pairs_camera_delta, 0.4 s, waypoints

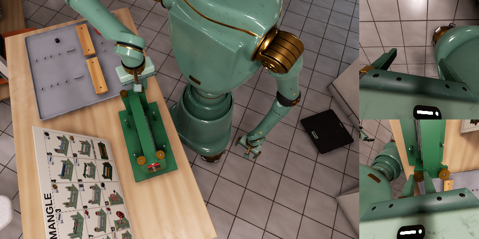R -138 -111 852, -1 41 91, -91 37 -18, 24. L 376 176 1398, -1 43 90, -77 -58 27, 110. Base. Camera 1765, 1 -42 -91

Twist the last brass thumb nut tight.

R: position x=+1 y=+3 z=-1 rotation rx=-1.6 ry=+22.8 rz=+49.9 grip=-24 | L: position x=+0 y=+0 z=+0 rotation rx=+0.1 ry=+0.0 rz=+0.0 | base forward=+0 left=+0 turn_left=+0.0
